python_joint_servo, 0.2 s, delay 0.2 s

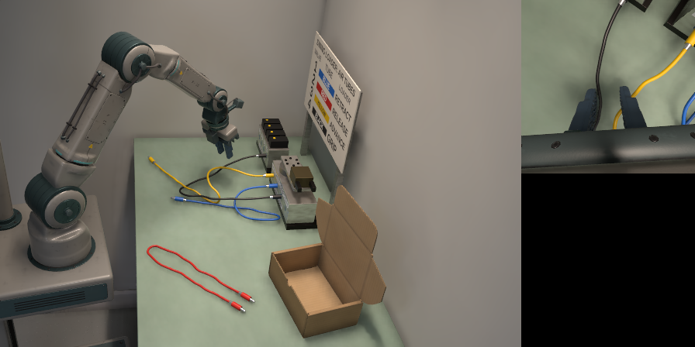R joints -23 28 6 102 -6 32 3, 572 260 963, 28 14 -95, 48 -88 1, 28. Torso joints 502. Base. Camera 66 -1159 1913, 34 76 -56, 93 -34 10
arm.servo_j([-0.393, 0.488, 0.101, 1.783, -0.097, 0.551, 0.048])
arm.gripper.move(0.028)
torso.move(0.502)
base.move(0.000, 0.000, 0.000)

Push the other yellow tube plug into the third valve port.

arm.servo_j([-0.271, 0.458, 0.350, 1.870, -0.066, 0.560, -0.367])
